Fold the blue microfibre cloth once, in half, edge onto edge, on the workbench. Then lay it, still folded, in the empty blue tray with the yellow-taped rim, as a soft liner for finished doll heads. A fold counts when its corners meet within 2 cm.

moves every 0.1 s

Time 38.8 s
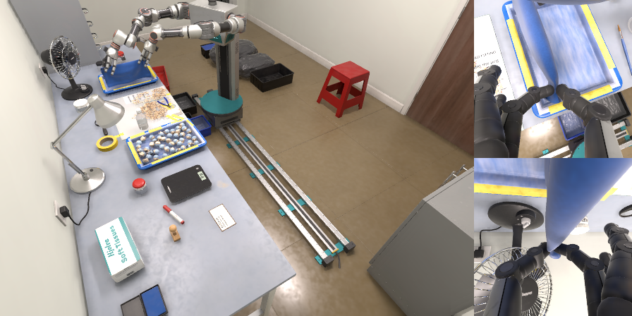C546 R273728686445570454565500424001t500489644i523576646m500508645r477576646e330682795 L334727717442581495492500600001t500513645i523423646m500494643r477422646e450676709

R496524505501500499500i500501500e497512501 L496525505t500488495m500511496
R493525511502502497500r500501500e496509502 L494525511t500485493i500501500m500514493r500501500
R490526517503503496500 L492526517t500487494i500499500m500511495r500499500
R488525521504503495500r500501499 L489525521m500512495
R487525523505501495500 L488526523i500499500
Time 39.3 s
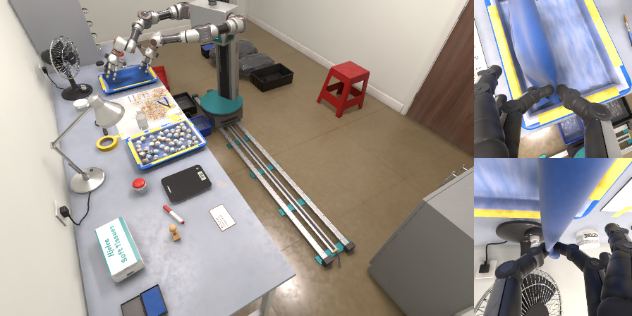C546 R270741693448575459562500422002t500488644i523577646m500508645r477577646e327688798 L330741724442581495492500600002t500514645i523423646m500494644r477423646e445682712

R486526523505500494500 L487526524t500486494m500514494r500499500
R486526524504499494500 L487526525500499500500t500487494m500512495
R486524525504498495500 L487526525t500486494m500514494e480508519
R487521523504498496500 L487521523t500484493i500499500m500517492e483507518
R489517520503499496500 L489517521t500481491m500520489
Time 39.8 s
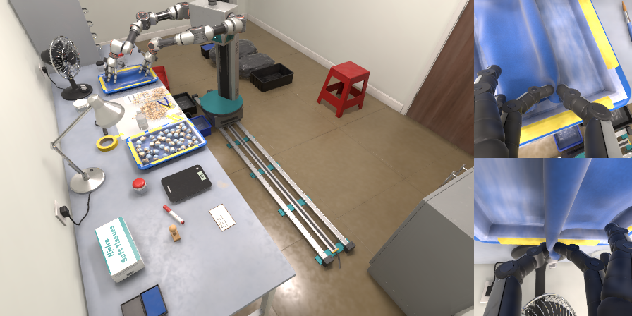C546 R262755706456582464564500423002t500488644i523577646m500508645r477577645e322692805 L323755737442581495491500600002t500514645i523423645m500494644r477422645e435688721

R490514517503499497500 L491514518t500482492i500501500m500519491
R491512516503498497500 L492512516500499499500t500487494i500501500m500512495r500501500
R492511515502498497500 L492511515
R492509514502499498500 L492509514500500499500
R494507512502499499500 L493507512500500498500
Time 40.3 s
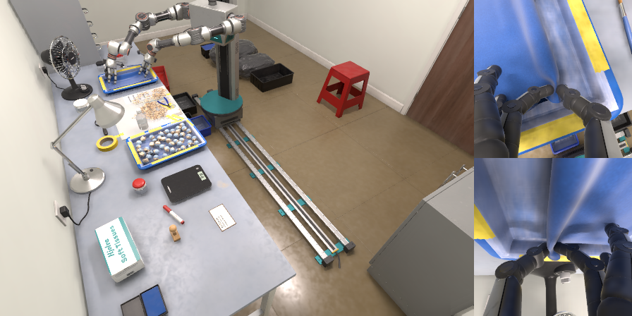C546 R258761715462586466566500425002t500488644i523577646m500508645r477577645e319695809 L318762746443582494490500599002t500513645i523423646m500494644r477423645e429692729

R495504510501498499500 L495504510
R496502506 L498502506
Rt500513494m500482491 L499502502t500485493i500499500m500516493r500501501
R500501500t500515493m500478489 Lt500482491m500519490
Rt500517491i500499500m500475486 Lt500480490m500522488
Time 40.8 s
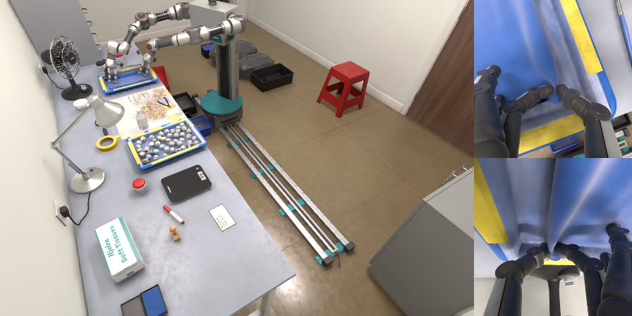C546 R256762718463586466567500426001t500489644i523578645m500508645r477577645e318695812 L317763748444583494490500599002t500513645i523422645m500494644r477421645e427693732

Rt500520490m500472484 Lt500478488m500525485
Rt500522488m500469481 Lt500476487m500528483r500501500
Rt500523487m500468479 Lt500475486m500529482
R499502499
R499502498 L500501500
hold
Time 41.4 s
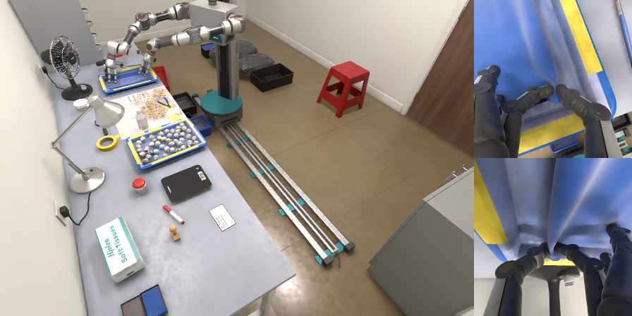C546 R256763717463587466567499426001t500489644i523578645m500507645r477577645e318696811 L317763749444583494490501599001t500513645i523422645m500494644r477421644e427693732

Lr500502501
Rt500521489m500471482
Rt500523488m500468480
Rt500521489i500501500m500471482r500502499 Lt500477487i500498499m500527484r500499500
Rt500511494i500510495m500484491r500510495 Lt500487493i500489494m500514493r500491495
Rt500498499i500514492m500502499r500515492 L500501499t500500498i500485491m500496501r500481488
Rt500492501i500518489m500510502r500519488 Lt500506500i500480487m500489503r500481488
Rt500491501i500518487m500510502r500516489 Lt500506500i500483488m500487503r500482487
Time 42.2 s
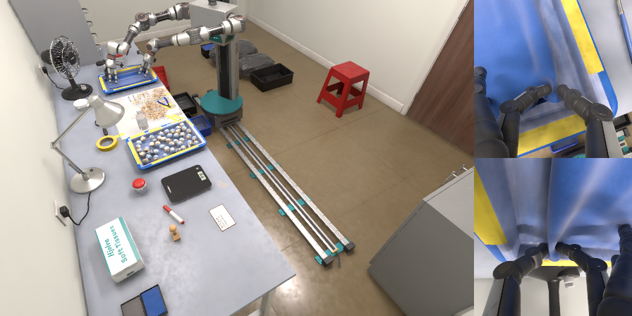C546 R256763717463587466567500426009t500485644i523593637m500513646r477593636e318696811 L317763748444583494490500599009t500515645i523405636m500489645r477404634e428693732

Rt500492501i500514489m500510502r500511492 Lt500507501m500488503
Rt500496501i500507494m500504501r500507495 Lt500503500m500495501r500495496
Rt500499500m500501500 Lm500499500
Rt500499500m500500499 Lt500501500
R500499499 L500499499
R501498499t500498500m500502500 L500497499t500502500m500498500
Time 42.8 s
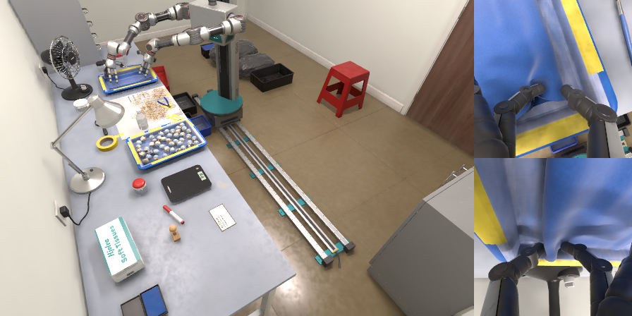C546 R256763717463586466567500426021t500480645i523603629m500518646r477601630e319696811 L317763748444583494490500599021t500520645i523398629m500482647r477397629e428694732

R501496499 L501496499
R502494500t500498500m500503501 L501494499t500503500m500497500
R504490500t500498500m500502500e498489503 L501490499
R506485500t500497500m500503500 L502485499t500503500m500497500
R507482501 L503482498
